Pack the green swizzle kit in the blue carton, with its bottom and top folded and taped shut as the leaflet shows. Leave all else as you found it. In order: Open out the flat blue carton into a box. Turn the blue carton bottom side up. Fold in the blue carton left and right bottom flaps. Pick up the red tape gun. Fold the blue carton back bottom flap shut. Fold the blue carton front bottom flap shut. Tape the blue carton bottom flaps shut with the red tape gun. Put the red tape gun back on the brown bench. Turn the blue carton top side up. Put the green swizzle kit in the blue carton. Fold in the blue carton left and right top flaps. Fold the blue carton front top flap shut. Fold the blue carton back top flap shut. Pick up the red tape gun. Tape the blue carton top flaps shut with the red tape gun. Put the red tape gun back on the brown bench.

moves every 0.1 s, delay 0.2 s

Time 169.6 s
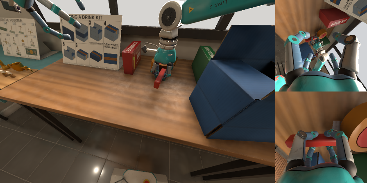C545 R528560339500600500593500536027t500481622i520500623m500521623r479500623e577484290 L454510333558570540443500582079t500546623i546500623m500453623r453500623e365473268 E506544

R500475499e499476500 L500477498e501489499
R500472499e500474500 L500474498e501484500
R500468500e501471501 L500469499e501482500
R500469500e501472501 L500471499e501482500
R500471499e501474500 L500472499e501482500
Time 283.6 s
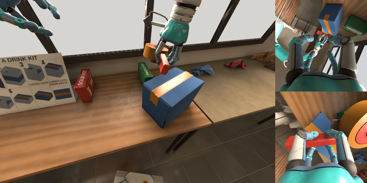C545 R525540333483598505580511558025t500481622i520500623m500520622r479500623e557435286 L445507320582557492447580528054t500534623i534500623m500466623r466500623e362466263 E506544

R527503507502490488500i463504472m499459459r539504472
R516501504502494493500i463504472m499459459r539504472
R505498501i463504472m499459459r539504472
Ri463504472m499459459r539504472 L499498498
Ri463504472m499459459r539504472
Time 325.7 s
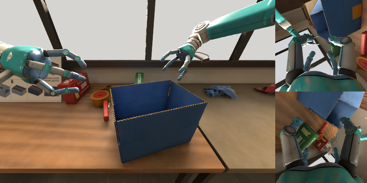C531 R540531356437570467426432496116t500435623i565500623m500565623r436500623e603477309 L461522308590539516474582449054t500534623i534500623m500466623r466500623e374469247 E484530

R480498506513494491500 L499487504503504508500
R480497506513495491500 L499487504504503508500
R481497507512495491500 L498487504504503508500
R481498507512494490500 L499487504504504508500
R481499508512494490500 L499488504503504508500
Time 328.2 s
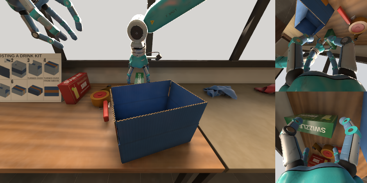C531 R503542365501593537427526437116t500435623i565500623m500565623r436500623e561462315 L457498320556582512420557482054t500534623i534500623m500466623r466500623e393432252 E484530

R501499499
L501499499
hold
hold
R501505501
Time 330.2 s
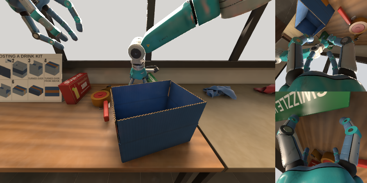C531 R503558372503592540427529438124t500428621i565500623m500565623r436500623e555475316 L457498319556582513420558482054t500534623i534500623m500466623r466500623e393432253 E484530

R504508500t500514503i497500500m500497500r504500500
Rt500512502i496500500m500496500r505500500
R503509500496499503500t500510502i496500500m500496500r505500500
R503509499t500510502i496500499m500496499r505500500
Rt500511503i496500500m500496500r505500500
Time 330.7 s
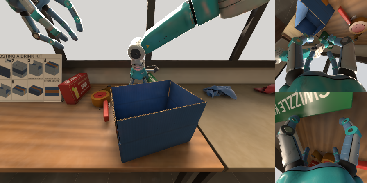C531 R504558372504591541427531439119t500429621i562500623m500562624r438500623e555475315 L457498319556582513420558482054t500534623i534500623m500466623r466500623e393432253 E484530

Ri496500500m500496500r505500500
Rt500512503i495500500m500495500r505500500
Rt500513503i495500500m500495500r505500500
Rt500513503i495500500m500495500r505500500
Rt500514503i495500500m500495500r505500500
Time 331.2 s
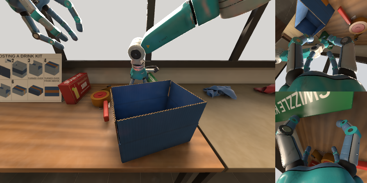C531 R504558372504591541428531438112t500430620i555500623m500555623r446500623e555475315 L457498319556582513420558482054t500534623i534500623m500466623r466500623e393432253 E484530

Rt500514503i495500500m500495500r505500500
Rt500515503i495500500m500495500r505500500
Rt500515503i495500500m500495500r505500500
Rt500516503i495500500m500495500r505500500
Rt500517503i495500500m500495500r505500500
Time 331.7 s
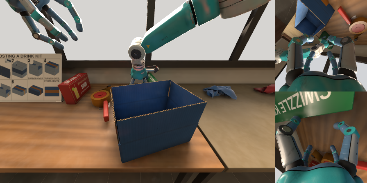C531 R504558372504591541428531438103t500431620i549500623m500548623r453500623e555475315 L457498319556582513420558482054t500534623i534500623m500466623r466500623e393432253 E484530

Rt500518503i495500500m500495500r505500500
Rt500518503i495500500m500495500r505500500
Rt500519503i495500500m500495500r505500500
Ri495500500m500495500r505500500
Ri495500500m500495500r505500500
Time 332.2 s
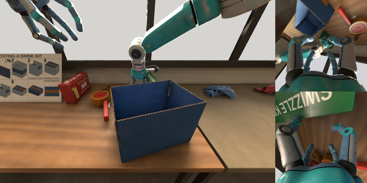C531 R504558373504591541428531438095t500433620i542500623m500541623r460500623e555475315 L457498319556582513420558482054t500534623i534500623m500466623r466500623e393432253 E484530

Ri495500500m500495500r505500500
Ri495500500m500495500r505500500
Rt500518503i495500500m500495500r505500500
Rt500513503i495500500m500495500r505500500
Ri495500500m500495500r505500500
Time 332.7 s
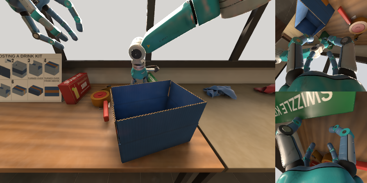C531 R504558373504591541428531438087t500434621i535500623m500535623r467500623e555475315 L457498319556582513420558482054t500534623i534500623m500466623r466500623e393432253 E484530

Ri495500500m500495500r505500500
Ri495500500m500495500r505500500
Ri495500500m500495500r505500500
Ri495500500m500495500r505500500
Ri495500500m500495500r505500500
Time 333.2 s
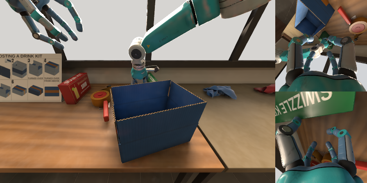C531 R504558373504591541428531438081t500433620i528500623m500528623r474500623e555475315 L457498319556582513420558482054t500534623i534500623m500466623r466500623e393432253 E484530

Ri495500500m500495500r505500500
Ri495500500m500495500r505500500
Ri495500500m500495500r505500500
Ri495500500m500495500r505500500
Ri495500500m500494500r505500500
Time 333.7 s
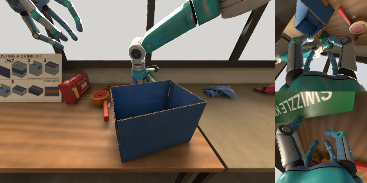C531 R504558373504591541428531438074t500433620i521500623m500521623r481500623e555475315 L457498319556582513420558482054t500534623i534500623m500466623r466500623e393432253 E484530

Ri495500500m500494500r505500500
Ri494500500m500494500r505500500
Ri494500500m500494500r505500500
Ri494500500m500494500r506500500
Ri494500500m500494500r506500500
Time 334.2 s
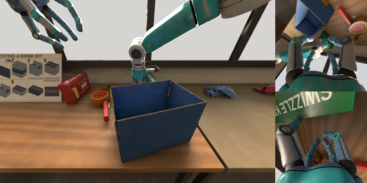C531 R504558373504591541428531438066t500433620i513500624m500513624r488500623e555475315 L457498319556582513420558482054t500534623i534500623m500466623r466500623e393432253 E484530

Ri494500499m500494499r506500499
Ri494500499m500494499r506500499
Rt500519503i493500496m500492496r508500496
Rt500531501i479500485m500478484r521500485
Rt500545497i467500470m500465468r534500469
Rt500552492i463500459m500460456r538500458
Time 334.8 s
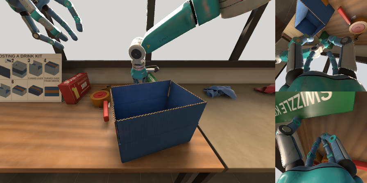C531 R504558373504591541428531438061t500433620i507500624m500508625r494500624e555475315 L457498319556582513420558482054t500534623i534500623m500466623r466500623e393432253 E484530

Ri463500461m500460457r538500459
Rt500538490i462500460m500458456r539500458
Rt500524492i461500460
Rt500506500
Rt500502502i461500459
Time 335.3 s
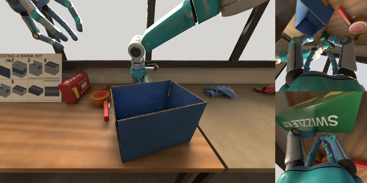C531 R503557373503591541428530437010t500483613i503500621m500506623r496500622e555475315 L457498319556582513420558482054t500534623i534500623m500466623r466500623e393432253 E484530

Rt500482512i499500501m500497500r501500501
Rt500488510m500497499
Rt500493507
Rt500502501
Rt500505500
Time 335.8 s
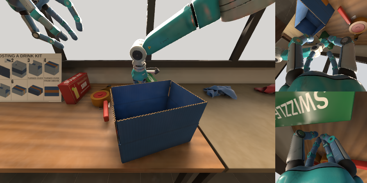C531 R504560372501593538427527437017t500477622i506500624m500508626r494500625e556477315 L457498319556582513420558482054t500534623i534500623m500466623r466500623e393432253 E484530

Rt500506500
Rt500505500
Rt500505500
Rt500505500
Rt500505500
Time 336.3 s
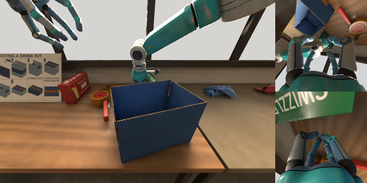C531 R504560372501593537427526437012t500483623i506500625m500509626r494500625e556477315 L457498319556582513420558482054t500534623i534500623m500466623r466500623e393432253 E484530

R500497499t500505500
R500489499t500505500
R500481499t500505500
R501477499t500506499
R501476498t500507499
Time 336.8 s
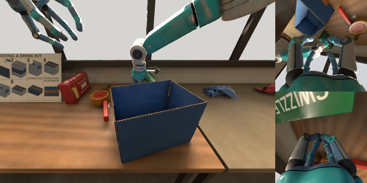C531 R504560372501593537427527437006t500489623i506500625m500509626r494500625e557475315 L457498319556582513420558482054t500534623i534500623m500466623r466500623e393432253 E484530

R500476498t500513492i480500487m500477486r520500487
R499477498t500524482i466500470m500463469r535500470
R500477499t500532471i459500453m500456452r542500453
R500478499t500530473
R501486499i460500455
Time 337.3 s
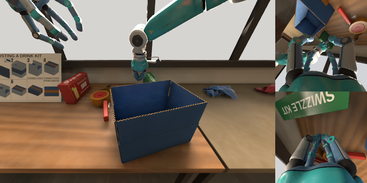C531 R504547371501593538427527437000t500493623i504500624m500507625r495500624e560468316 L457498319556582513420558482054t500534623i534500623m500466623r466500623e393432253 E484530

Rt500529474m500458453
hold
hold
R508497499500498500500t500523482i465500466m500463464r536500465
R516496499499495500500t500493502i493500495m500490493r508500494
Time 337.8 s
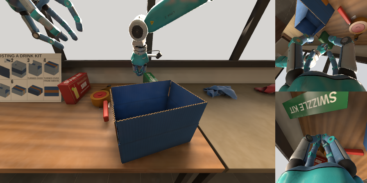C531 R504542371501593537427527437000t500494623i504500623m500506624r496500624e561464315 L457498319556582513420558482054t500534623i534500623m500466623r466500623e393432253 E484530

R521495500499494500500t500452506i535500506m500532505r466500506
R521497500499494500500t500440502i563500502m500566498r438500501
R520498501499494500500i564500499r436500499
R519499501499494500500t500472493r456500493e518496499
R519501501499495500500t500487496i519500494m500517495r480500494
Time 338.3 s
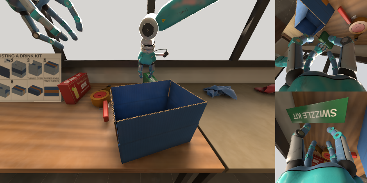C531 R513541371498593536433526430086t500446629i543500630m500545630r458500630e569462316 L457498319556582513420558482054t500534623i534500623m500466623r466500623e393432253 E484530

R520502501499495500500t500494498
R520505500499494500500t500498499
R519506500499495500500
R512504499500497500500
hold
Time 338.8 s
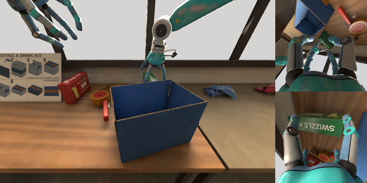C531 R523542372494594534441524423126t500428623i572500623m500573623r428500623e579461315 L457498319556582513420558482054t500534623i534500623m500466623r466500623e393432252 E484530

hold
hold
R501503500
R501507501
R501509501
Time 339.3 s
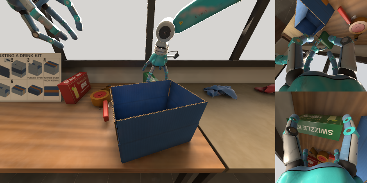C531 R525543372494594534442524422126t500427623i572500623m500573623r428500623e581462315 L457498319556582513420558482054t500534623i534500623m500466623r466500623e393432252 E484530

R502509500500499500500
R502510499
R502509500
R501509500
R501509499
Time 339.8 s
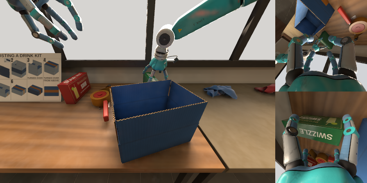C531 R526549373493594534443524422126t500427623i572500623m500573623r428500623e581465316 L457498319556582513420558482054t500534623i534500623m500466623r466500623e393432252 E484530

R501510498
R501509499
R500505499
hold
hold
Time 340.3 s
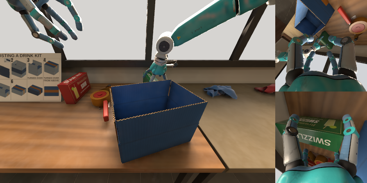C531 R526555373494594534443524422126t500427623i572500623m500573623r428500623e580469316 L457498319556582513420558482054t500534623i534500623m500466623r466500623e393432252 E484530

hold
R501501500
R501505500
R501507499
R501506499
R500506499
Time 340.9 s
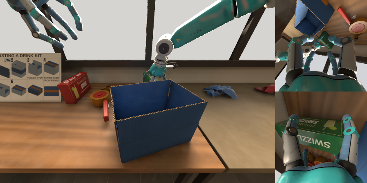C531 R526556373493594534443524422126t500427623i572500623m500573623r428500623e580470316 L457498319556582513420558482054t500534623i534500623m500466623r466500623e393432252 E484530

R500506499
hold
R501500500
hold
hold
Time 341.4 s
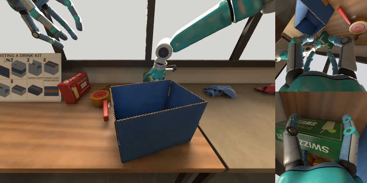C531 R527560373494594534443524422126t500427623i572500623m500573623r428500623e579473316 L457498319556582513420558482054t500534623i534500623m500466623r466500623e393432252 E484530

R498498498t500505500i496500500m500496500r504500500
Rt500506500m500495500r505500500
Rt500505500i496500500r505500500
R500498499t500504500i496500499m500496499r504500499
Ri496500500m500496500r504500500
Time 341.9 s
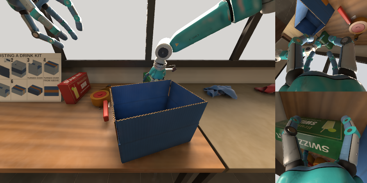C531 R526560373493594534443524422124t500432623i569500624m500569624r431500623e579473316 L457498319556582513420558482054t500534623i534500623m500466623r466500623e393432252 E484530

Rt500503500i496500500m500495500r505500500
Rt500503500i495500500m500495500r505500500
Rt500503500m500495500r505500500
Rt500503500i496500500m500495500r505500500
Rt500503500i496500500m500495500r505500500
Rt500503500i496500500m500495500r505500500
Rt500503500i496500500m500495500r505500500
Rt500503500i495500500m500495500r505500500
Rt500503500i495500500m500495500r505500500
Rt500504500i495500500m500495500r505500500
Rt500504500i495500500m500495500r505500500
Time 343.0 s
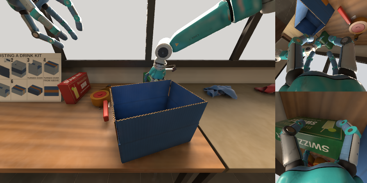C531 R526560373493594534443524422096t500443623i555500623m500553623r448500623e579473316 L457498319556582513420558482054t500534623i534500623m500466623r466500623e393432252 E484530

Rt500504500i495500500m500495500r505500500
Rt500504500i495500500m500499500r501500500
Rt500504500i495500500
Rt500504500i495500500m500501500
Rt500504500i495500500
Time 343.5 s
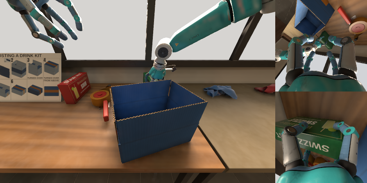C531 R526560373493594534443524422087t500449623i548500623m500549623r452500623e579473316 L457498319556582513420558482054t500534623i534500623m500466623r466500623e393432252 E484530

Rt500504500i495500500
Rt500504500i501500500
Rt500505500i501500500
Rt500501500
Rt500513498i480500496m500480498r520500498
Rt500526493i462500487m500460490r539500489
Rt500536486i452500476m500449479r551500478
Rt500534487i454500478r549500479
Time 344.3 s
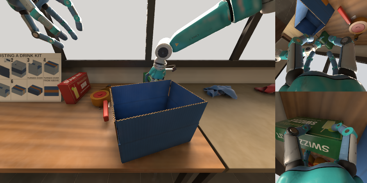C531 R526560373493594534443524422077t500457623i542500623m500548623r453500623e579473316 L457498319556582513420558482054t500534623i534500623m500466623r466500623e393432252 E484530

R500498499
Rm500452480
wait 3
R500497499
hold
hold
R499492499
R499487498
R499481498
R499478499
R499474499e503483499
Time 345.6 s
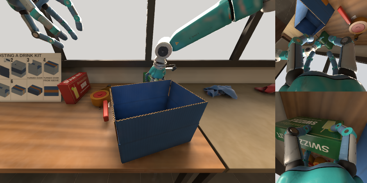C531 R526558373494594533443524422074t500459622i541500622m500546623r455500623e579471316 L457498319556582513420558482054t500534623i534500623m500466623r466500623e393432252 E484530

R500474500
R501476500
R501479499 L500498498
R501480499
R500483499502500500500
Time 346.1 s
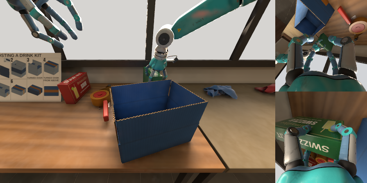C531 R526548373494594533443524421074t500459622i541500622m500546623r455500623e581464315 L457498319556582513420558482054t500534623i534500623m500466623r466500623e393432252 E484530

R500489499
hold
hold
hold
R499485496502500502500 Lt500504500i504500500m500496500r495500500
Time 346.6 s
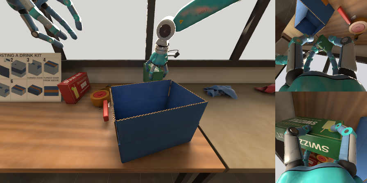C531 R526542373494594533443524422074t500459622i541500622m500546623r455500623e582461315 L457498319556582513420558482054t500534623i534500623m500466623r466500623e393432252 E484530

R498474495501500503500 Lt500513500i512500500m500488500r487500500
R498468496501500503500m499452480 Lt500520500i520500500m500480500r479500500
R499471495501500503500m499452480 Lt500525500i525500500m500474500r475500500
R499470495501500503500m499452480 Lt500527500i527500500m500472500r473500500
R499471493500500503500m499452480 Lt500517500i520500499m500479499r480500499
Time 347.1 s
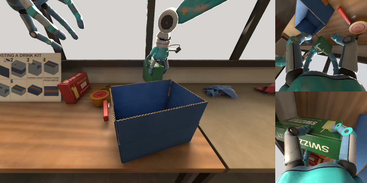C531 R525536372492594533442522422074t500459622i541500622m500546623r455500623e584458314 L457498319556582513420558482069t500542623i541500623m500459624r459500623e393432252 E484530

R498471492501500504500m499452480 Lt500509499m500489499
R497473491501500506500m499452480 Lt500503499
R497474490500499507500m498452480e511488495 Li502500500
R497475489500499507500m498452480
R497477487500500508500m498452480
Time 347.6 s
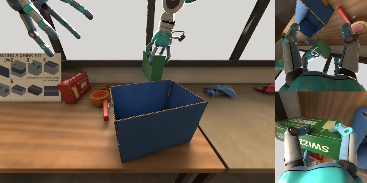C531 R524522369485594532441517421074t500459622i541500622m500546623r455500623e590451312 L457498319556582513420558482126t500572623i572500623m500427623r428500623e393432252 E484530

R496478486499500509500m498452480 L501499499
R496478485499499510500t500533488m498452480 L504498501
R496481484499499510500m498452480 L508497504
R496485484500500510500m498452480 L510497507
R496487484500500510500m498452480 L512498509
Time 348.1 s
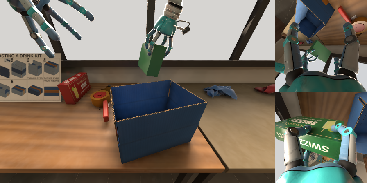C531 R522511362471591529440506420074t500459622i541500622m500546623r455500623e597448308 L458498320556582513420558482126t500573623i573500623m500427623r428500623e394432253 E484530

R496490485499500510500m498452480 L513497510
R495492485499499510500m498452480 L514497510
R496495485499499510500m498452480 L515497511
R496494486499500511500m498452480 L515497512
R497495486499500511500m498452480 L516497512
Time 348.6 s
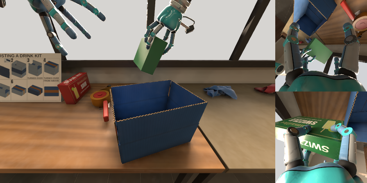C531 R519507355455586525440492420074t500459622i541500622m500546623r455500623e604448305 L464498325556582512420558482126t500573623i573500623m500427623r428500623e399433258 E484530

R497495485500500510500m498452480 L517497512
R497496484500499510500m498452480 L517496513
R497496484499499510500m498452480 L517496513
R496498485499500510500m498452480 L516496512
R496498486499500511500m498452480 L516497511
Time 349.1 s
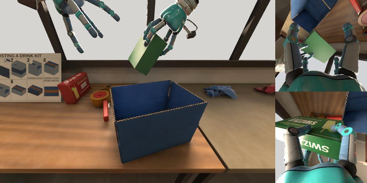C531 R516506348442578523443481420074t500459622i541500622m500546623r455500623e611450302 L472497332556582512420557482126t500573623i573500623m500427623r428500623e408436264 E484530

R496500485499499511500m498452480 L515497511
R496501485500499511500m498452480 L514496510
R496502485500500510500m498452480 L513496510
R495501485499500510500m498452480 L512497509
R496501485499500511500m498452480 L511498507
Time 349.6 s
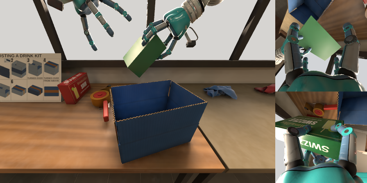C531 R513507340427566519449466421074t500459622i541500622m500546623r455500623e616455300 L481496340556582512420557482126t500573623i573500623m500427623r428500623e418439269 E484530

R497501487499499510500m498452480 L509498504
R499500491500499507500m498452480 L506498502
R500498496501500503500m498452480
Rm498452480
Rm497452480
